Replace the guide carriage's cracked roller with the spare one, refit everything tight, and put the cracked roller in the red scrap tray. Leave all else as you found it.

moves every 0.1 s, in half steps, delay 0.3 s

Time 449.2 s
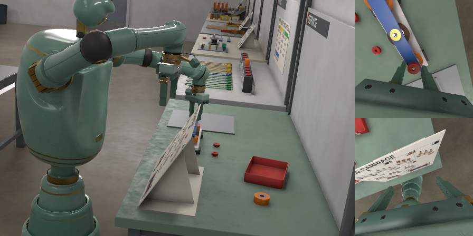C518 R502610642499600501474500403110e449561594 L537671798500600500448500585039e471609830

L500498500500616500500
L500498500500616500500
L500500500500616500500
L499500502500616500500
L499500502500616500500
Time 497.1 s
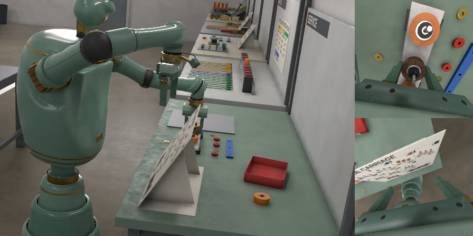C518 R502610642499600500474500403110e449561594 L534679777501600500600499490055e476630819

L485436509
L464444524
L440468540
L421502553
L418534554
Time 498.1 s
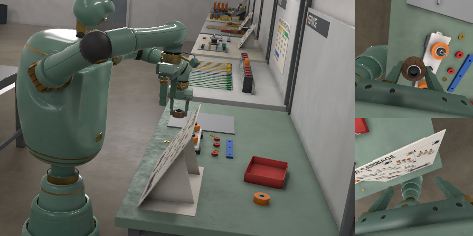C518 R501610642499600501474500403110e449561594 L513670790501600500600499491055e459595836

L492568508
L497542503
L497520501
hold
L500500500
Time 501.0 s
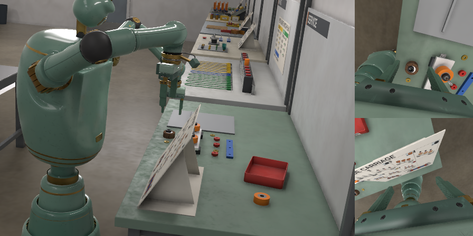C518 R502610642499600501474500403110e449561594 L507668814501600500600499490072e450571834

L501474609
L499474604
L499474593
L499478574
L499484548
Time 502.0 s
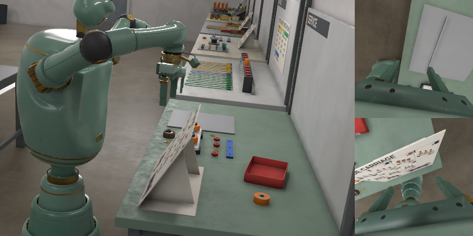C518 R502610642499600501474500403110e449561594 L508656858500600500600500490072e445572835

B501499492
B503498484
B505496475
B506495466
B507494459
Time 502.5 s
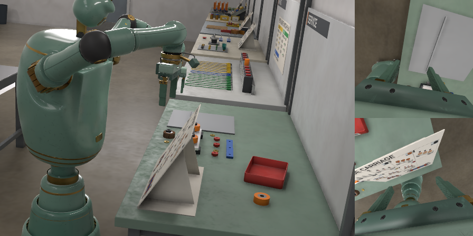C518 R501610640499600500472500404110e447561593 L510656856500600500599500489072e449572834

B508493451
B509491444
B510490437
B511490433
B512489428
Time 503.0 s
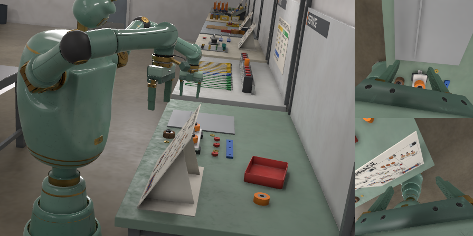C518 R492610622499600500458500409110e429561582 L535656834500600500596500474072e472572819

B513489424
B513488421
B513488420
B513488419
B513487419
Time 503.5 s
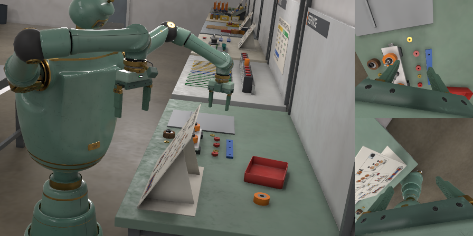C518 R470610593500600501435500424110e398561572 L568656786500600500586500449072e505572788

B513487420
B513488421
B512489424
B512489429
B511490432
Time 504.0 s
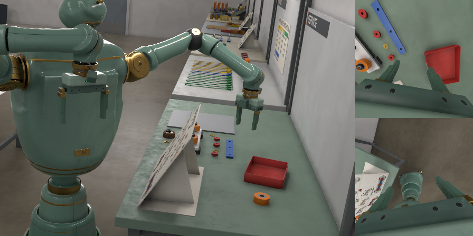C518 R436610570500600501415500447110e362561571 L588656723500600500566500425072e529572745

B510491439
B509492445
B508493452
B507494459
B506495468
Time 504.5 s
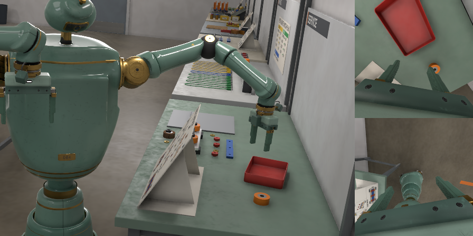C518 R404610558500600501405500470110e334561578 L590656668500600500545500411072e538572706

B504496476
B502498485
hold
hold
hold
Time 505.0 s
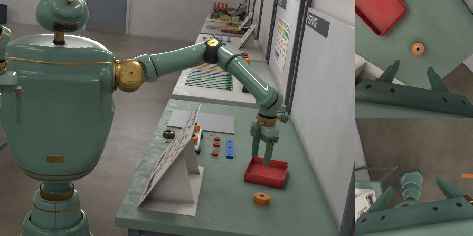C518 R387610556500600501401500483110e321561584 L585656641500600500533500406072e539572688

hold
hold
hold
hold
hold
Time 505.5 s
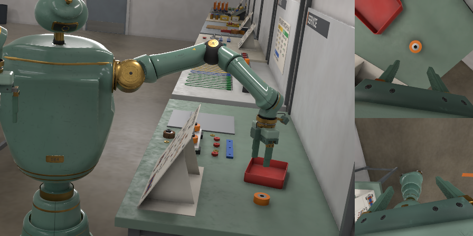C518 R387610556500600501401500483110e321561584 L585656641500600500533500406072e539572688

hold
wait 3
L506520502
L511544505
L521574507
L529596508
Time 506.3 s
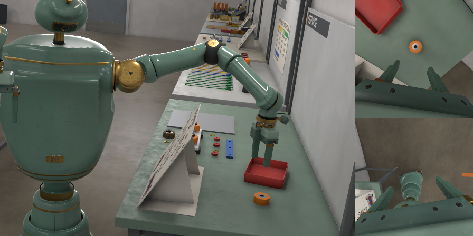C518 R387610556500600501401500483110e321561584 L586657641500600500533500406072e539573688

L525600507
L519590506
L511564505
L506538502
L502518501
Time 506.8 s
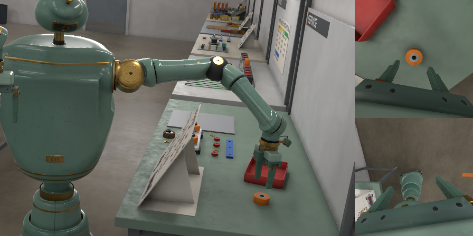C518 R387610556500600501401500483110e321561584 L592681642499600500533500406072e544589682

hold
hold
hold
hold
hold
L497516503
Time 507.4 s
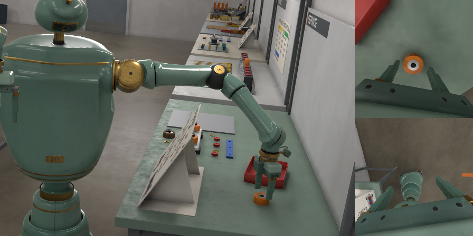C518 R387610556500600501401500483110e321561584 L592686643500600500533500406072e544593680

L497532503
L497534503
L497528503
L497516501
hold
hold
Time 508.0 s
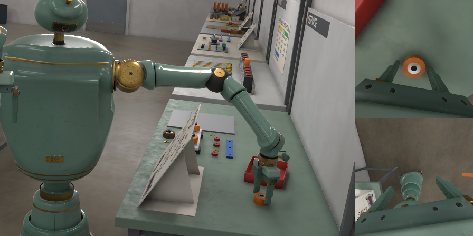C518 R387610556500600501401500483110e321561584 L592693643500600500533500406072e545597679

hold
hold
L499498502500500500470
hold
L500500500
hold
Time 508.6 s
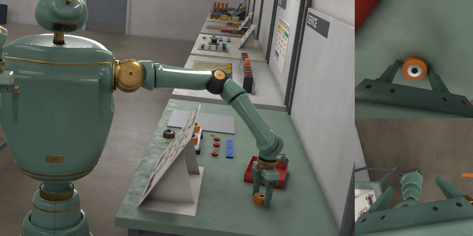C518 R387610556500600501401500483110e321561584 L592694643500600500533500406058e545597679

L500490500
L500470500
L495442496
L489418489500502500500
L482408477
L471410461500504500500
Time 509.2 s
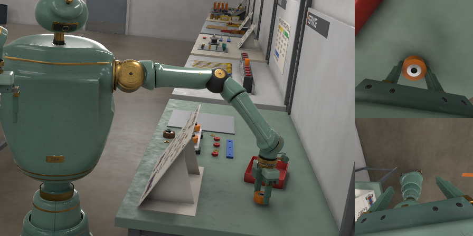C518 R387610556500600501401500483110e321561584 L592690643500600500533500406055e544593681

L459418448500504500500
L449428435499504502500
L441440429499504502500
L438450426500504500500
L433458422500504500500
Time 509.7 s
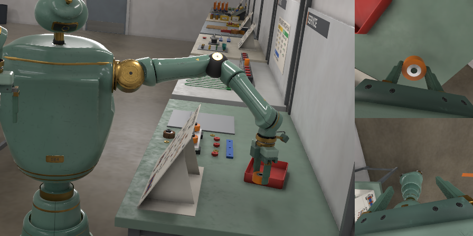C518 R387610556500600501401500483110e321561584 L584667633501600500530499405055e542581684

L432466419499506502500
L431472416499506502500
L431478416
L435484418499502502500
L437488419500504500500
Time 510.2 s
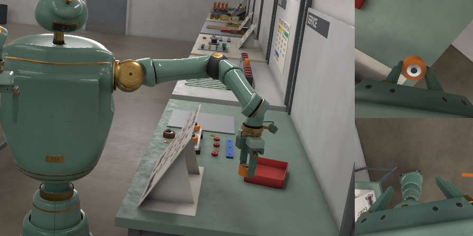C518 R387610556500600501401500483110e321561584 L567655612501600500526500403055e544589678

L433490413500506500500
L431492412498506499500
L430496414498504499500
L434502415500504500500
L438506421500506500500
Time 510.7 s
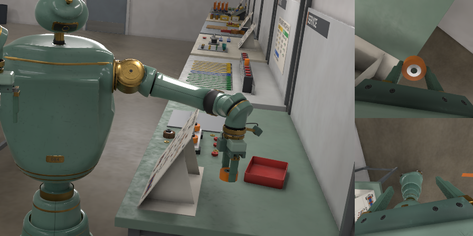C518 R387610556500600501401500483110e321561584 L549652589500600500522500403055e542616655

L444512433
L457516449498504499500
L471518466
L486512483
hold
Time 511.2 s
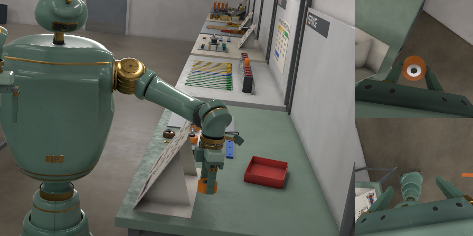C518 R387610556500600501401500483110e321561584 L532653568500600500518500402055e533621635

L499500502
hold
hold
B500500502
B500501507
B499502514
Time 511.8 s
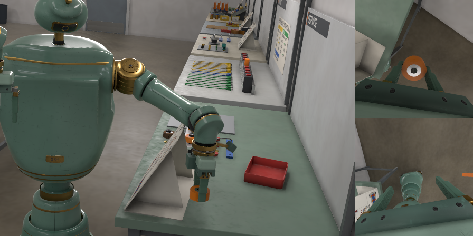C518 R387610556500600501401500483110e321561584 L529656564501600500517499402055e532622633

B499502522
B499503530
B499504537
B499505544
B498506551
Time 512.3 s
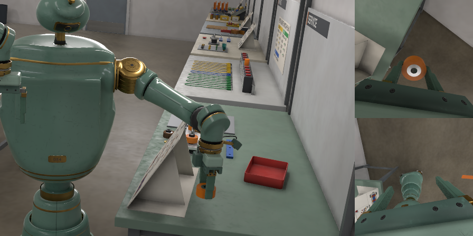C518 R395610556500600501403500477110e328561579 L537656573501600500524500403055e535622642

B497506556
L500498504500502500500 B497506561
B498507567
B498508571
B497508575
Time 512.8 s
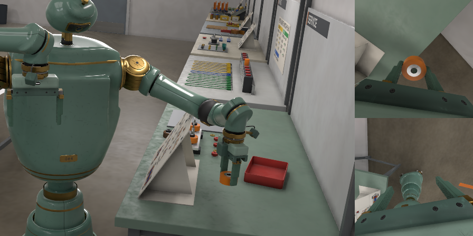C518 R421610558500600501409500458110e351561568 L557656603501600500542500409055e542622670

B497509578
B497509580
B496509583
L492496492 B500501500
hold
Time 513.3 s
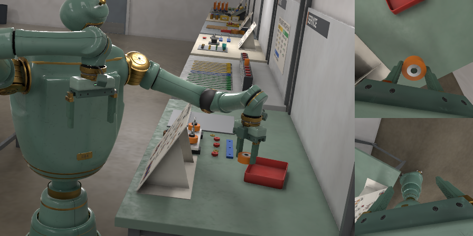C518 R455610569499600501423500436110e384561560 L575656648501600500564499423055e542622708

hold
hold
hold
hold
hold
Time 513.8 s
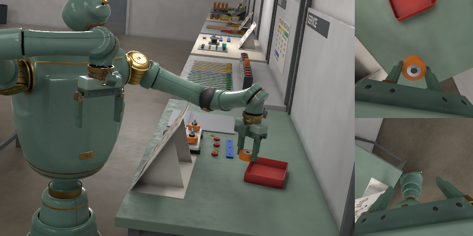C518 R455610569500600501423500436110e384561560 L575656648500600500564500423055e542622708

hold
hold
hold
hold
hold
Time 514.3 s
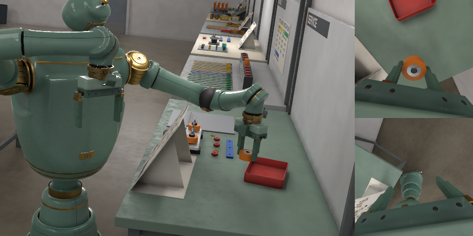C518 R455610569500600501423500436110e384561560 L575656648501600500564500423055e542622708

hold
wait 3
Le505482509
Le511464515
Le511456520
Le510460513
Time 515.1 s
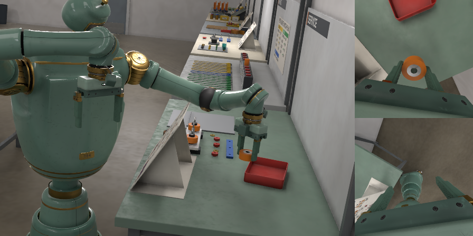C518 R455610568500600501423500436110e384561560 L574656647501600500564500423055e542620709

Le508458512
Le507458509
Le506460507
Le505456509
Le504458506
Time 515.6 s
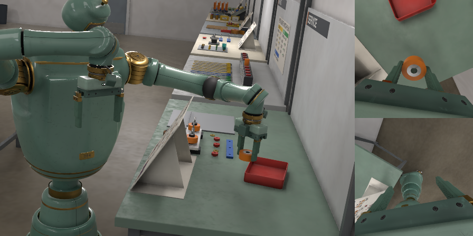C518 R455610568500600501423500436110e384561560 L575656647501600500564500423055e545609712

Le502464501
Le501462503
Le502458496
Le500458496
Le499466497
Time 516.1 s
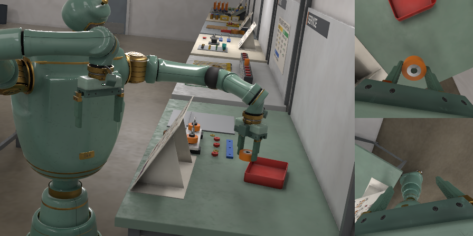C518 R455610569500600501423500436110e384561560 L574656647501600500564500423055e546598713

hold
hold
hold
hold
hold
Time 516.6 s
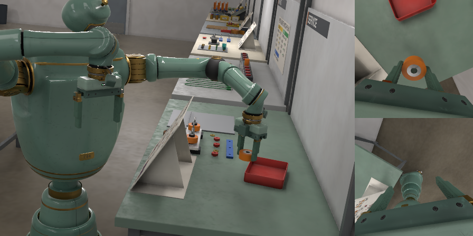C518 R455610568500600501423500436110e384561560 L575656647501600500564500423055e545592713

B500501505
B500502515
B499503526
B498504537
B498505547
B498506556
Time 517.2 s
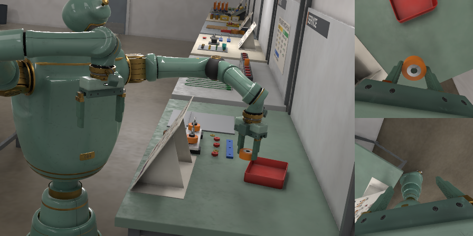C518 R458610570500600501425500434110e390562559 L576656653501600500566500425055e544592719

B498507564
B498507570
B497508574
B497509577
B497509578
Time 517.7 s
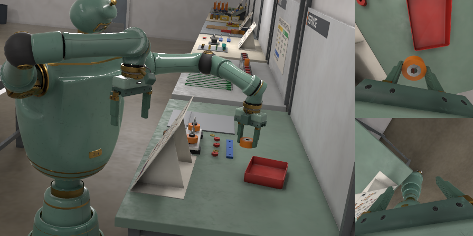C518 R481610585500600501440500420110e418561561 L579656690501600500580500440055e534592750

B497508577
B497508575
B497508571
B498507565
B498506558
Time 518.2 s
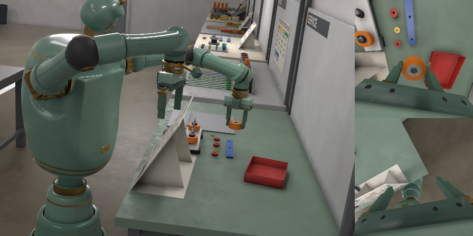C518 R508610614499600500466500406110e454561572 L571656742500600500594500466055e510592787

B498505549
B499504539
B499504530
B499502518
hold
